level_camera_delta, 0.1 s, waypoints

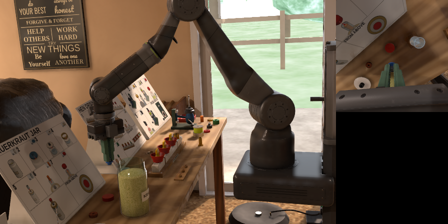R -225 457 1352, 0 100 -1, 75 0 66, 8. Base. Camera 1409, -2 23 97, 100 7 0

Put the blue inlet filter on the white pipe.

R521488546501494500492 B500501500
